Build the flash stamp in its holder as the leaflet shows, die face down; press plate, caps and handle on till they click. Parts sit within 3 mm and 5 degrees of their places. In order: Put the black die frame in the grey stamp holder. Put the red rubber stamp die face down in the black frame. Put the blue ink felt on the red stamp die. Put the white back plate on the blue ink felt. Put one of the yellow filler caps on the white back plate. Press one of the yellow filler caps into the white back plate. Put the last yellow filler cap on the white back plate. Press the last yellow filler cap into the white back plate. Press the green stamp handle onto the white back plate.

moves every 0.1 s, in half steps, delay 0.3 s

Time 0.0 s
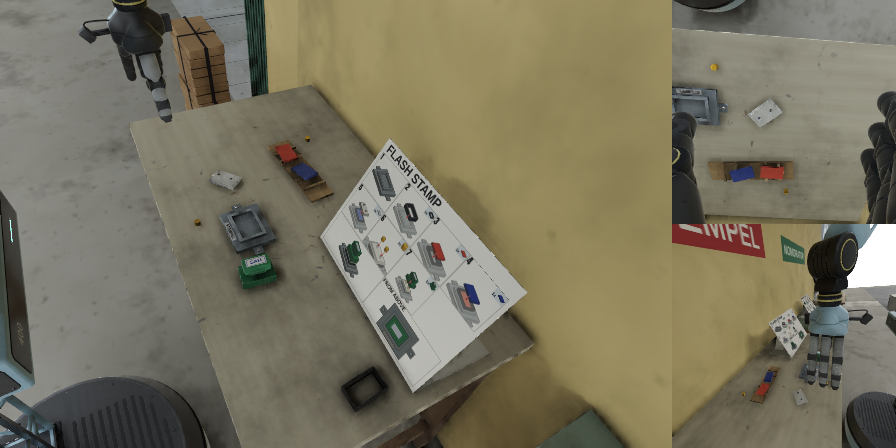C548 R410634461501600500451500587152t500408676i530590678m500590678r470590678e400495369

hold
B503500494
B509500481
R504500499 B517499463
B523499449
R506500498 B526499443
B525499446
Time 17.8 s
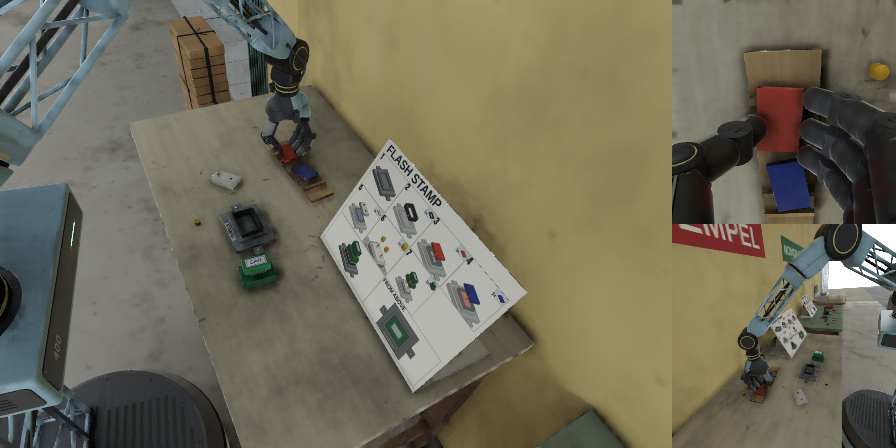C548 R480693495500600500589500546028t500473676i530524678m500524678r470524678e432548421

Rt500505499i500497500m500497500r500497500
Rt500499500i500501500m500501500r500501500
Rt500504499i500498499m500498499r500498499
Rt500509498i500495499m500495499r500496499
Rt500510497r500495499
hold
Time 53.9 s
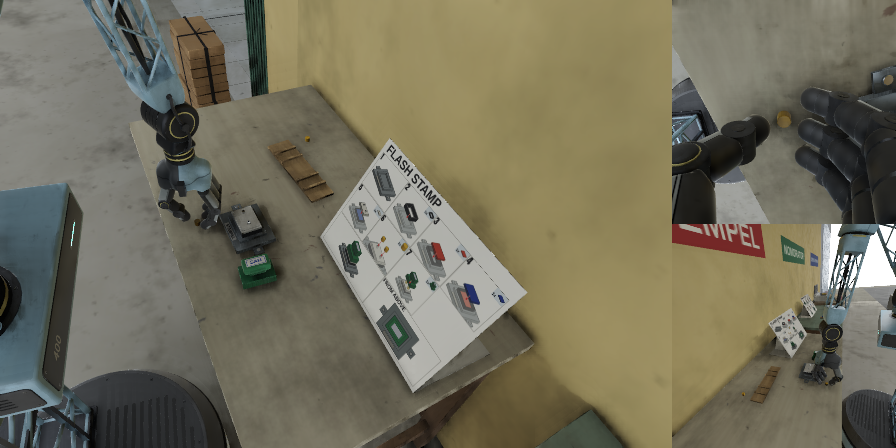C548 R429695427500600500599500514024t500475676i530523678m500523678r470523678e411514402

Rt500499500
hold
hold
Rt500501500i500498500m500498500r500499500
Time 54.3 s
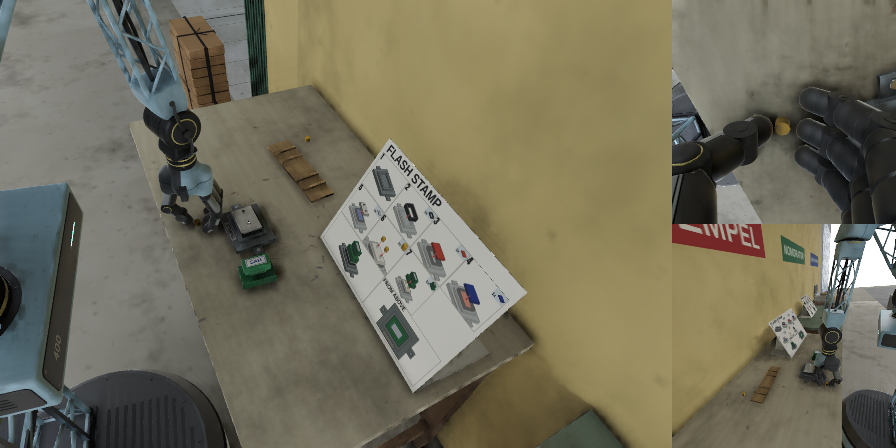C548 R429698426500600500599500514021t500478676i530522678m500522678r470522678e414517404

Rt500504500i500495500m500495500r500496500
Ri500495500
Rt500504500i500495500m500495500r500496500
Rt500504500i500496500m500495500r500496500
R500496500i500497500r500496500
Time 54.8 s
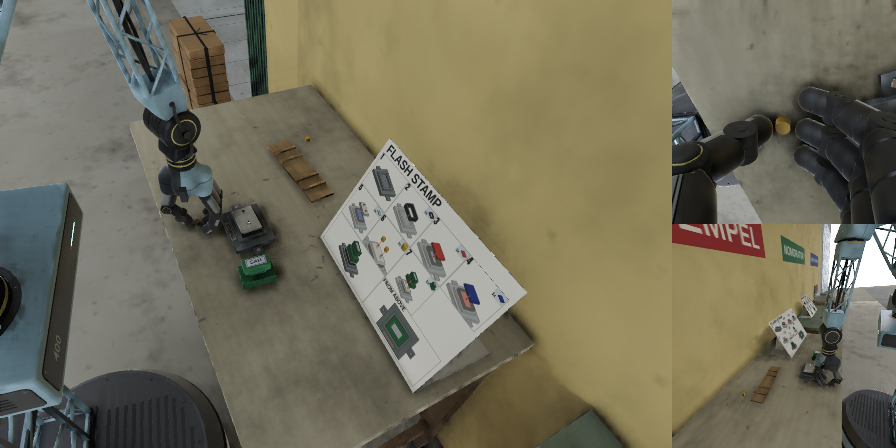C548 R429698426500600500599500514018t500478675i530520678m500520678r470521678e414517404

R500490500t500501500i500499500m500499500r500500499
R500482500t500501499i500500499m500499499r500501500
R502472499t500503499i500498499m500497499r500499500
R509460498
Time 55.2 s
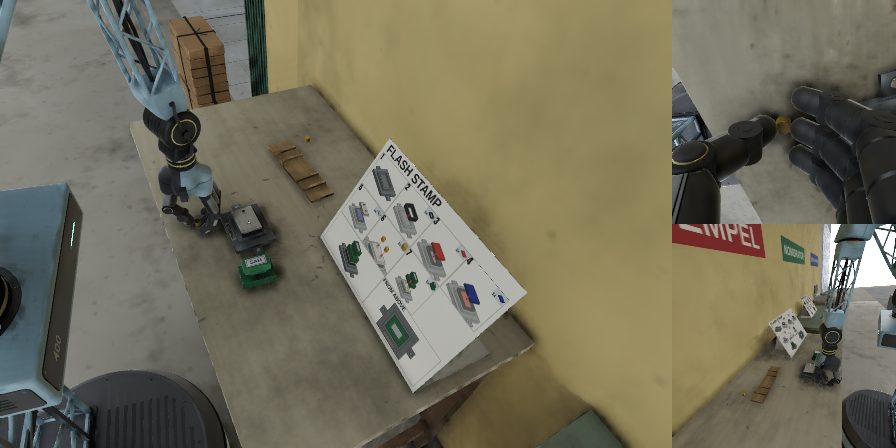C548 R429698426500600500599500514010t500482676i530515678m500516679r470516678e414516404

R516454498
R518460497
R516472498
hold
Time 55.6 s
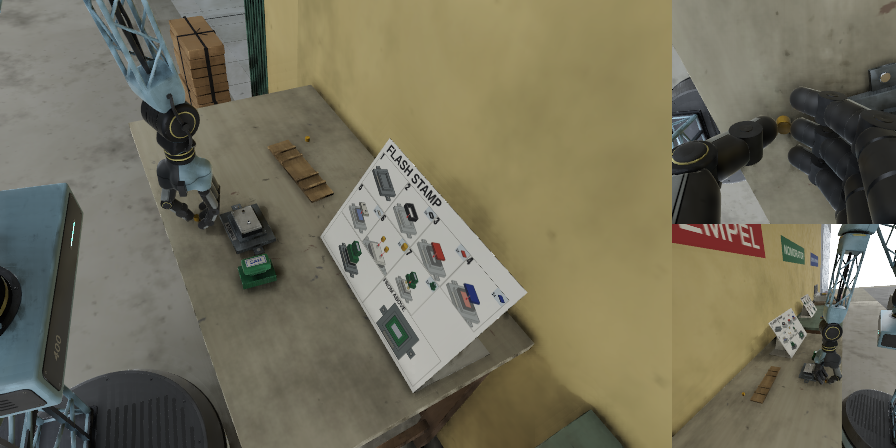C548 R430693426500600500599500514010t500482675i530513677m500516679r470515678e411512400

R503496500
R500500500
hold
R502498499
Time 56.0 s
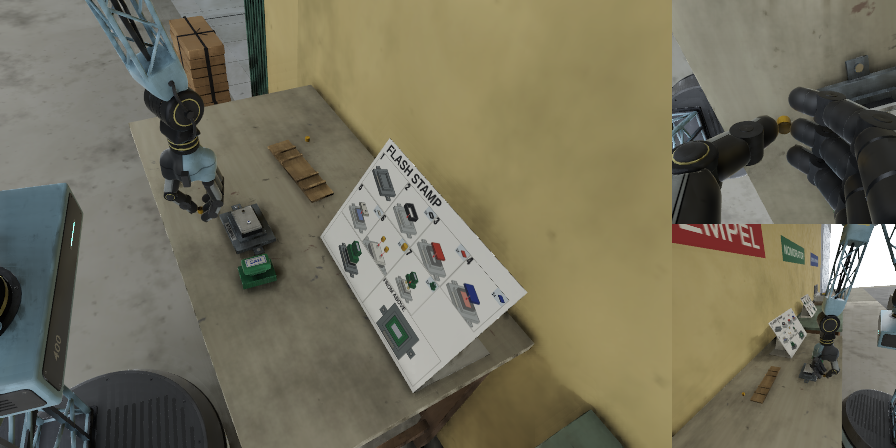C548 R433686426500600500599500514010t500483675i530512677m500516679r470514678e410508395

R510484497
R525472494
R556472489
R585482484
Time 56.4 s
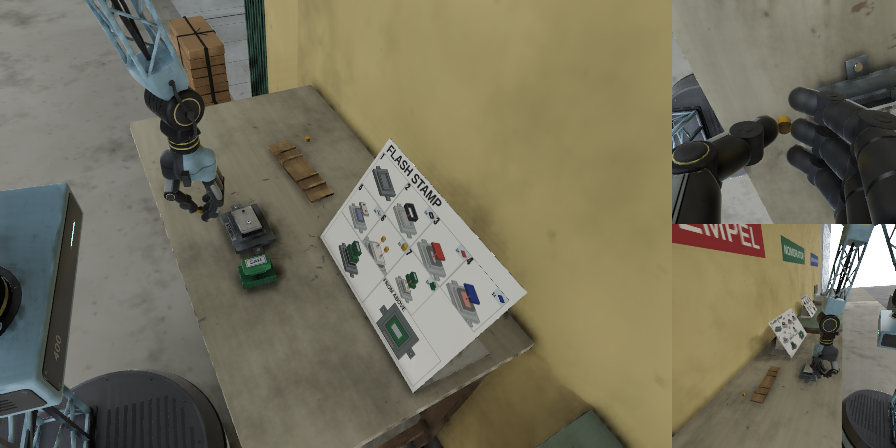C548 R433686426500600500599500514010t500483675i530512677m500516679r470514678e409508395

R597490483
R589496482
R574500483
R561504485
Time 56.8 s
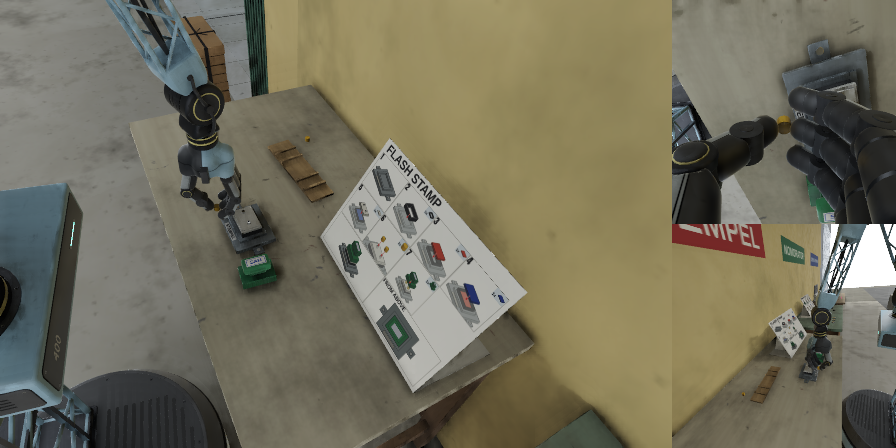C548 R446681424500600500599500514010t500483675i530512677m500516679r470514678e413506390

R541510492
R522514496
R507512500
hold
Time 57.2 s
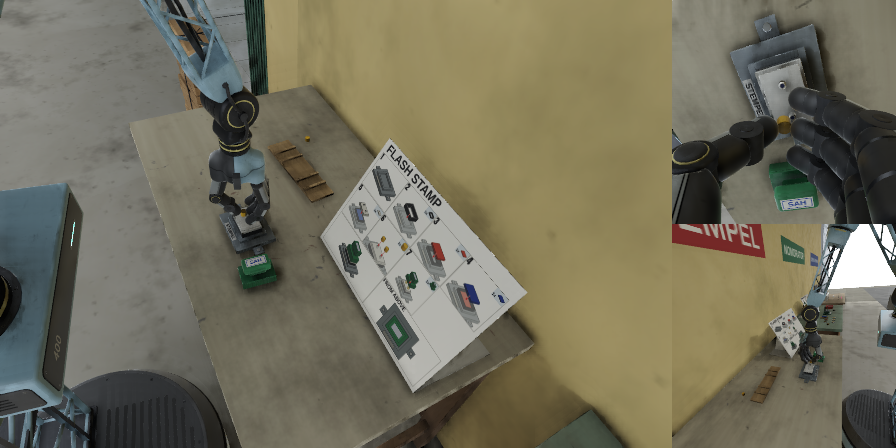C548 R461681420500600500599500514010t500483675i530512677m500516679r470514678e423507388

hold
hold
R500506497500500497500
R500510497
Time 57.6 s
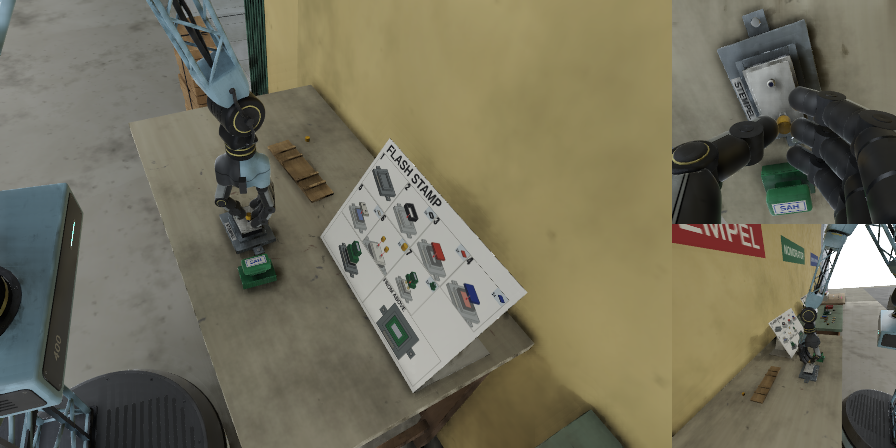C548 R462683420500600500599500514010t500483675i530512677m500516679r470514678e426509389

R500512497500500497500
R500510497
R499508498
R500506500
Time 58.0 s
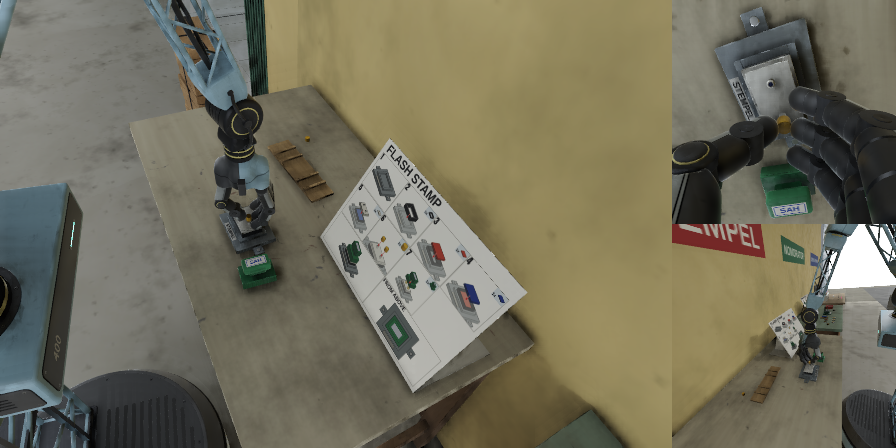C548 R463685420501600500599499514010t500483675i530512677m500516679r470514678e426510390

R500504500
R499502498
Rt500501500m500496498
R497502500
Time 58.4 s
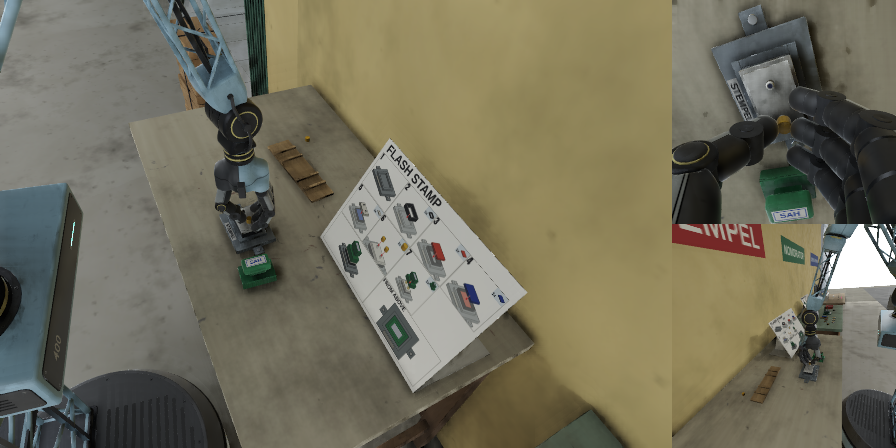C548 R462687420502600500599498514010t500483675i530512677m500516679r470514678e427511391

hold
R500502500
hold
hold
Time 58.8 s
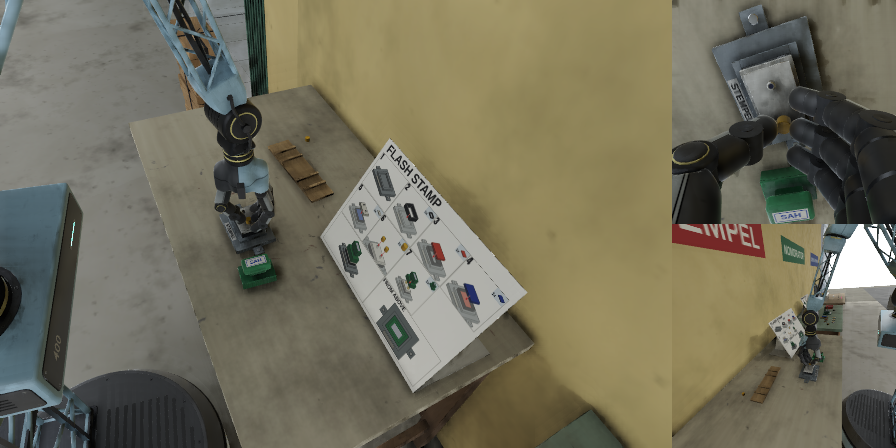C548 R462687420502600500599498514009t500482676i530512677m500515678r470514678e427511391

hold
Rm500499500
Rt500501500m500499500
Rt500499500i500501500m500501500r500501500
hold
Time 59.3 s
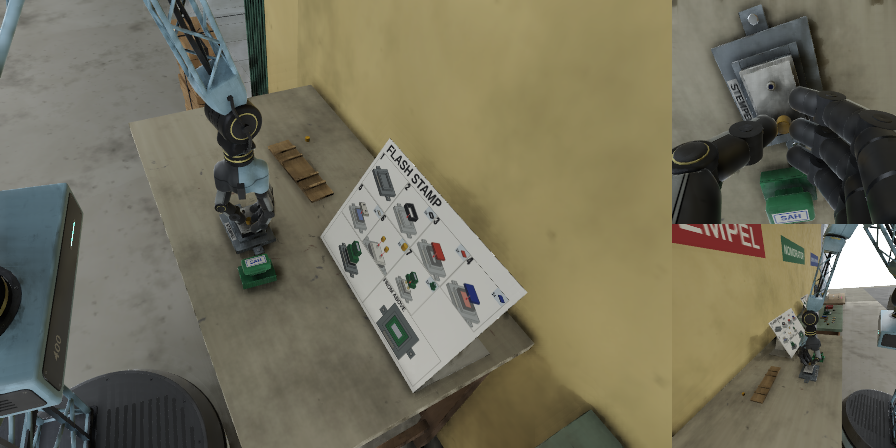C548 R462687420502600500599498514009t500482676i530512677m500515678r470514678e427511391

Rt500498500i500502500m500501500r500502500
Rt500498500i500502500m500502500r500502500
Rt500495500i500506500m500505500r500505500
Rt500496500i500506501
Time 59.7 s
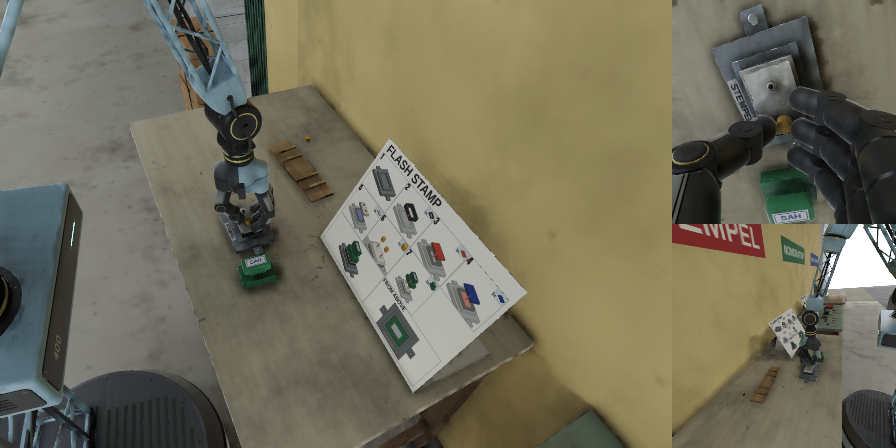C548 R462687420502600500599498514012t500481676i530513677m500516678r470515678e427511391

Ri500506501r500504501
hold
R502494499
R503486500500500503500r500501500
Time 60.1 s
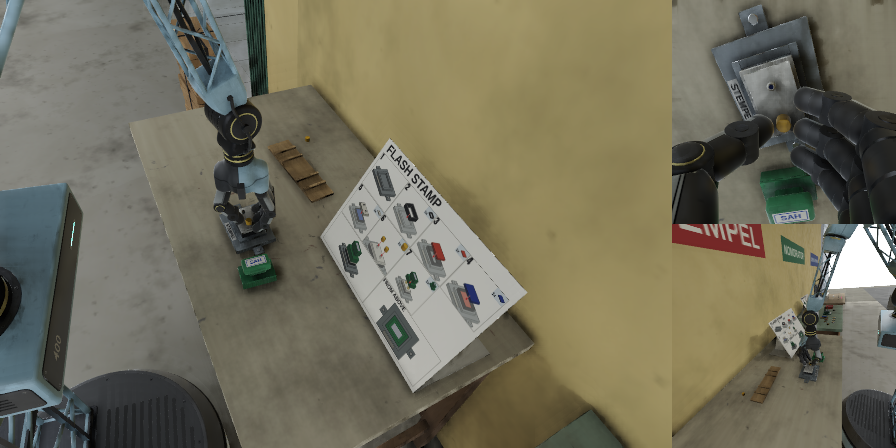C548 R462687420502600500599498514019t500477676i530518677m500520678r470519678e427511391

R498482501498500504500
R492482499
R482488499
R476496495
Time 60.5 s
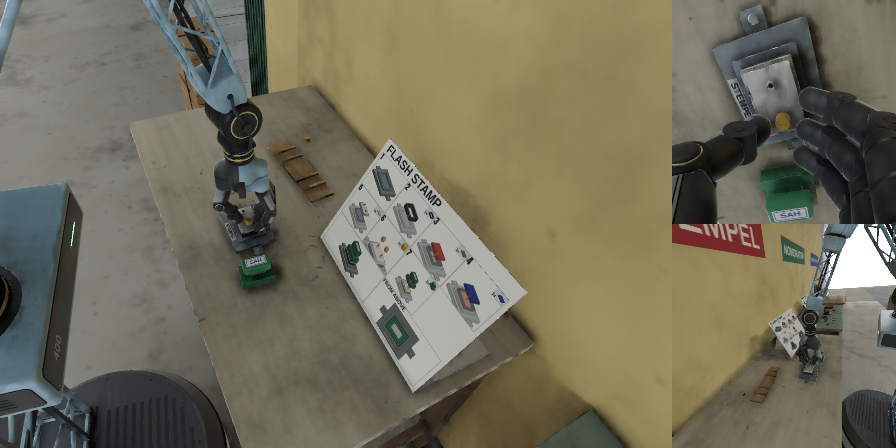C548 R462686420501600500599499514021t500476676i530521678m500521678r470521678e427510390

R479504495
R489508498
R497510500
R502510499
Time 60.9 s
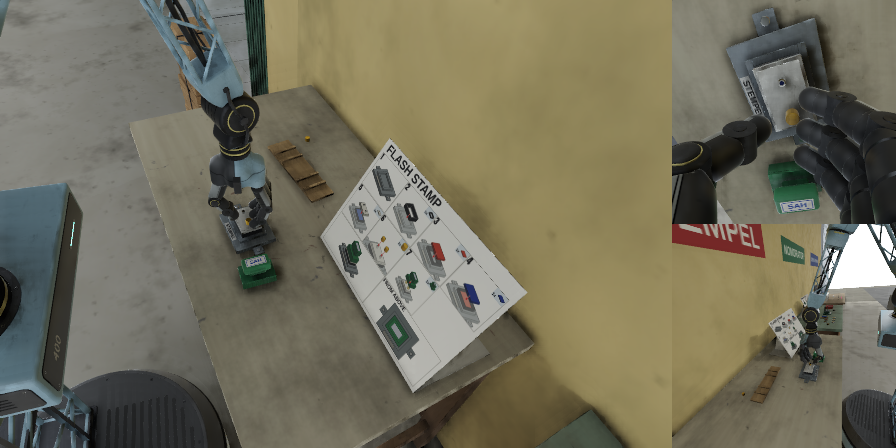C548 R459684419500600499599500514021t500476676i530521678m500521678r470521678e424508389

R502510499
R500510500
R500510500m500502501
R500510500
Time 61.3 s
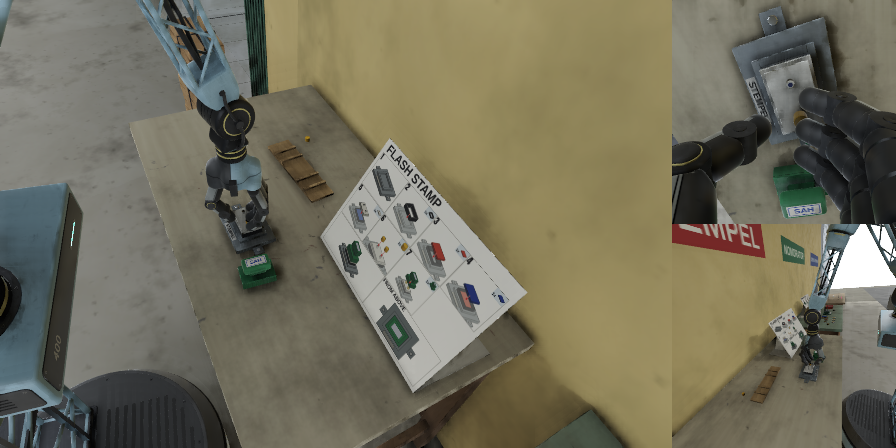C548 R458685419500600499599500514021t500476676i530521678m500520678r470521678e424509390

R497512500m500503502
R497512500m500504502
R497512500m500504503
Rm500505503
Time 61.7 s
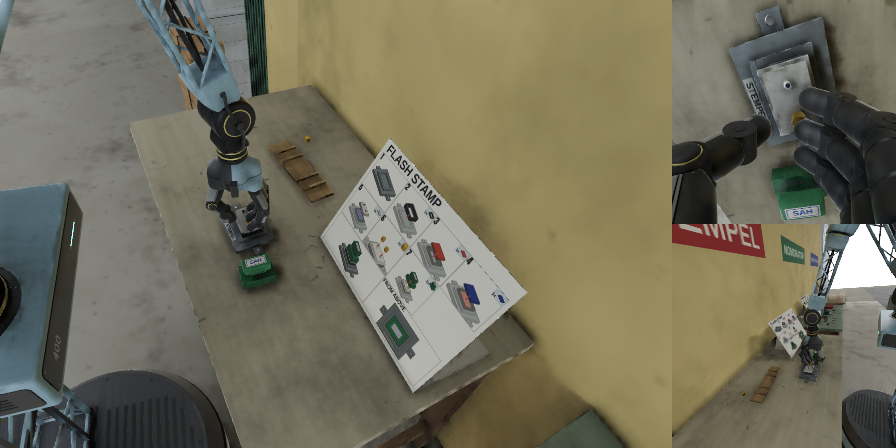C548 R459686419501600499599499514019t500476676i530521678m500519676r470521678e425509390

R497506500500500503500m500505504
R496498501m500506504
R498490501
R506484501m500505503
R516480501m500501500
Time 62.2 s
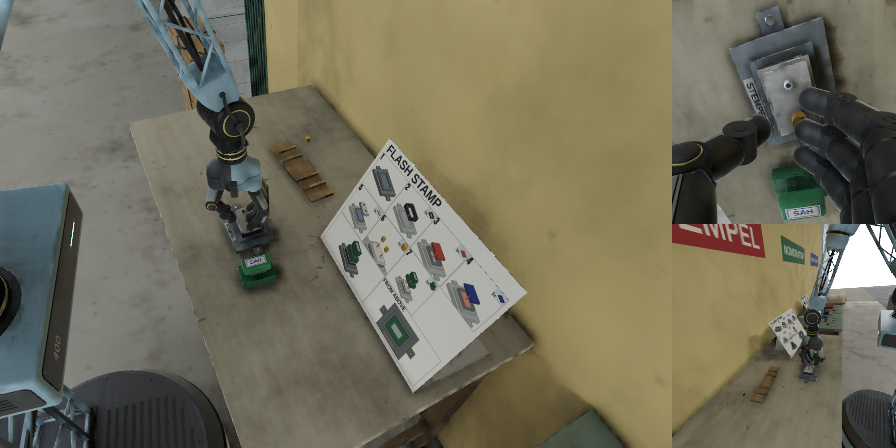C548 R458685419501600499599499513020t500476676i530521678m500520677r470521678e425509390

R526482501m500498498
R524488502m500497498e500498497
R514494502
hold
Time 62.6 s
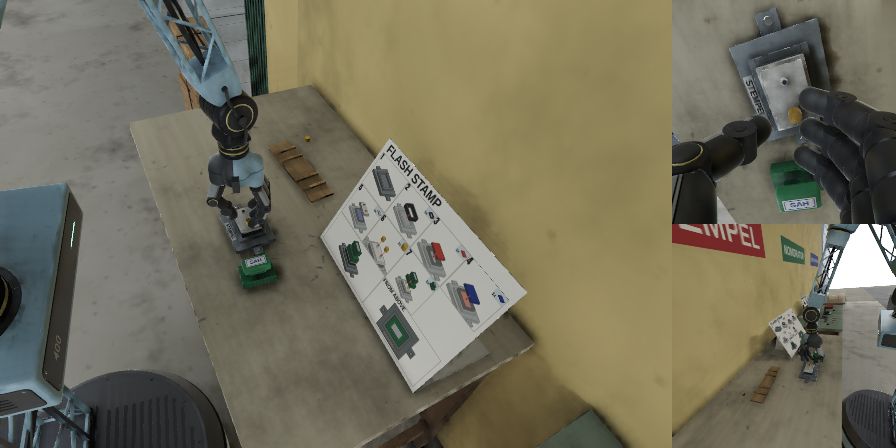C548 R460682420500600499599500514025t500476676i530521678m500524680r470521678e424508388

R500500500
hold
hold
R500482500
R502464506
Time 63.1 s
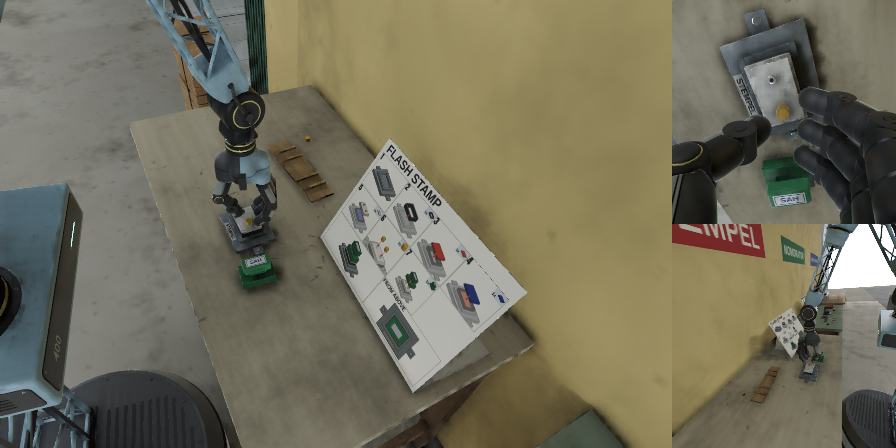C548 R463681420500600499599500514023t500476676i530521678m500522678r470521678e424508388

R512458536
R522466571
R531484596
R536498603
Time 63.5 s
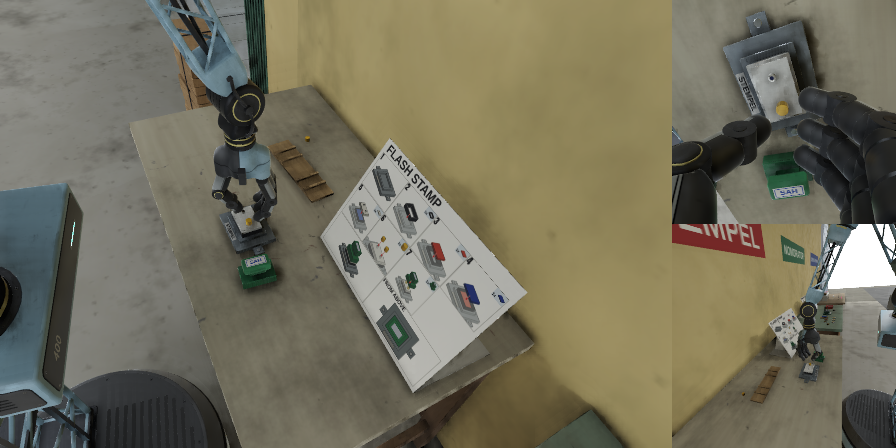C548 R463675422500600500599500514023t500476676i530521678m500522678r470521678e421505386

R536506603
R533510605
R531512606
R531512606
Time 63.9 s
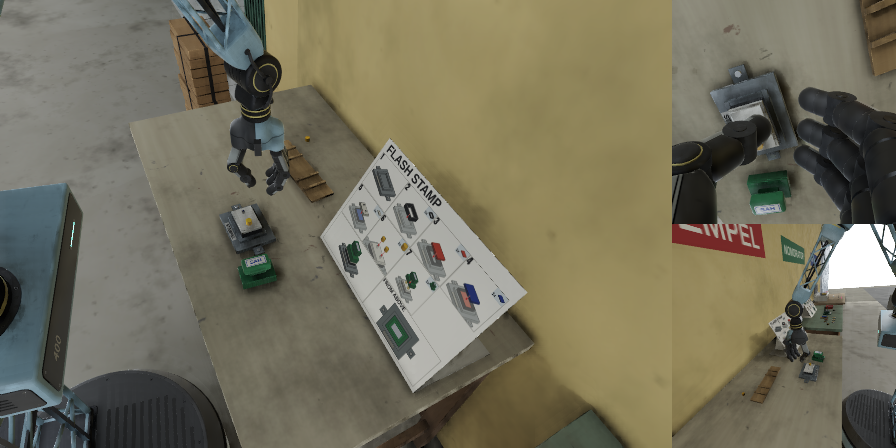C548 R469674440500600499599501514023t500476676i530521678m500522678r470521678e420509392

R534514607
R533514605
R534512604
R536510603
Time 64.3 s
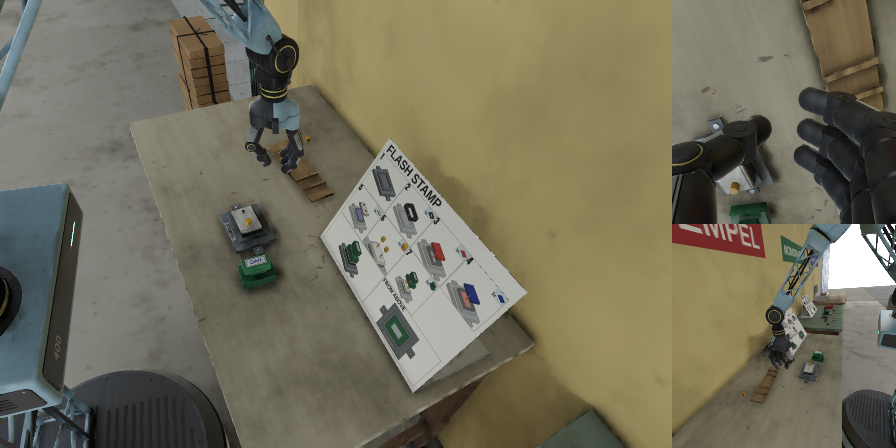C548 R476676462499600498599501514023t500476676i530521678m500522678r470521678e423520404

R535512606
R533516605
R531518603
R531518599
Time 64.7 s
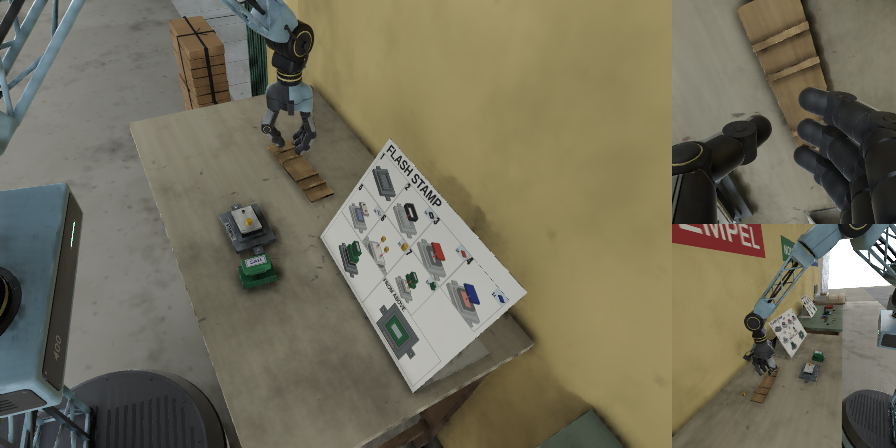C548 R483678484499600498599501514023t500476676i530521678m500522678r470521678e426534414

R529520590
R527522577
R521526559
R515530541
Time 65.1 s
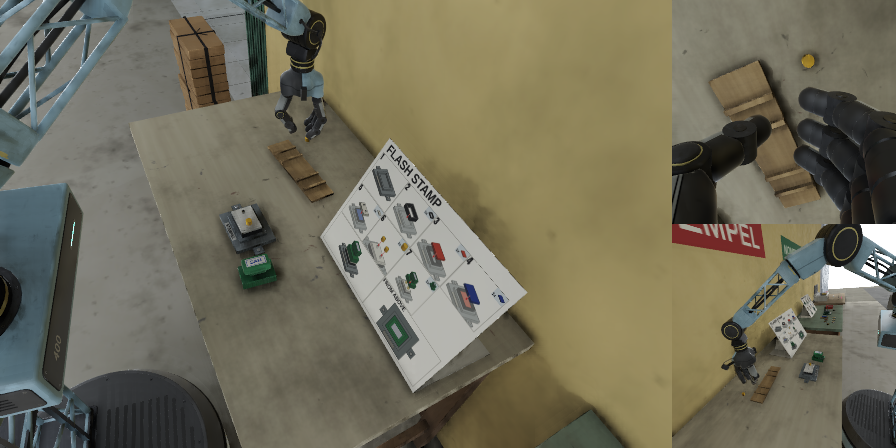C548 R490682507499600498599501514023t500476676i530521678m500522678r470521678e431557426

R508532521
R503526508
R500514500
hold
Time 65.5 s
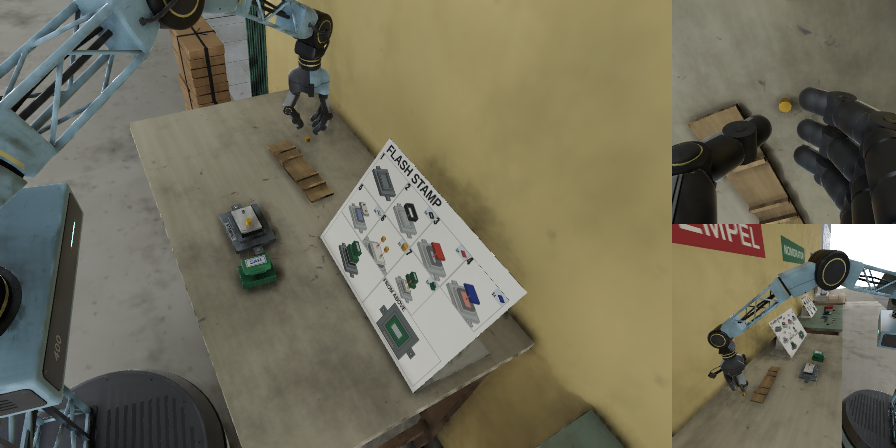C548 R493688516500600498599501514023t500476676i530521678m500522678r470521678e434569429

R500500500
hold
R500502497
R500510497
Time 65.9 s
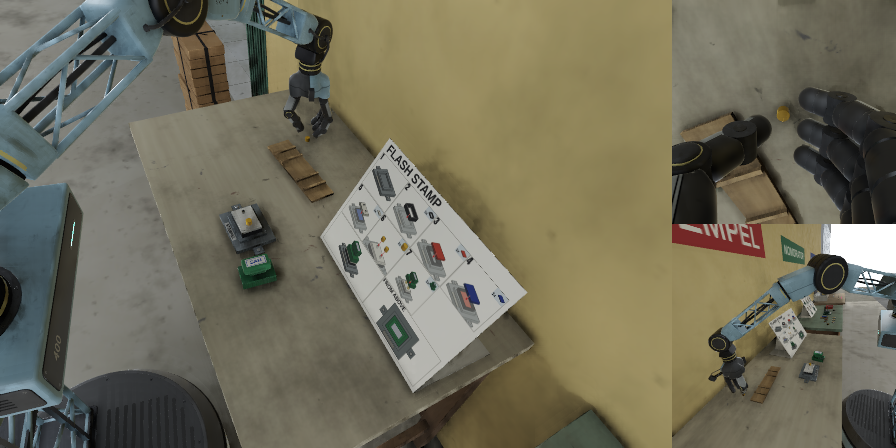C548 R493690517500600499599500514023t500476676i530521678m500522678r470521678e435572430

R502520496
R502526496
R502526496
R500522497
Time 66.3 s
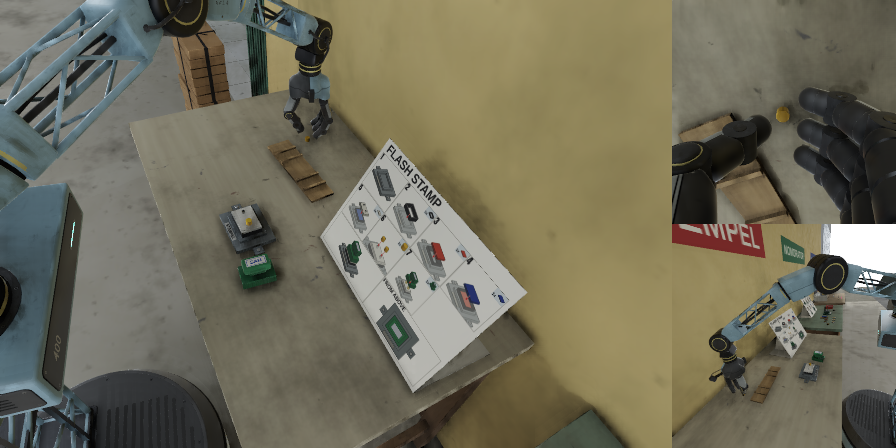C548 R493692517500600499599500514023t500476676i530521678m500522678r470521678e435572430

R499520498
R500516500
R500510500
Rm500499500
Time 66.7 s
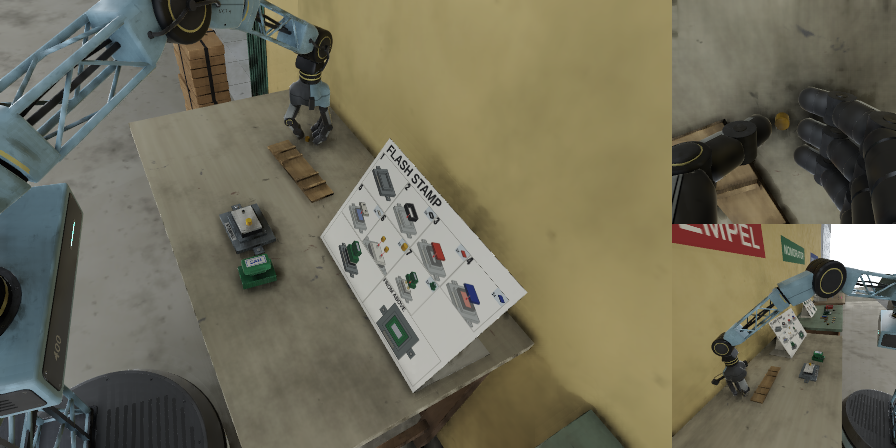C548 R494697516500600499599500514023t500476676i530521678m500522678r470521678e436575431

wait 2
Rt500504500i500497500m500496500r500496500
Rt500505500i500495500m500494500r500495500
Ri500495500r500494500
Rt500506500i500495500m500495500r500495500
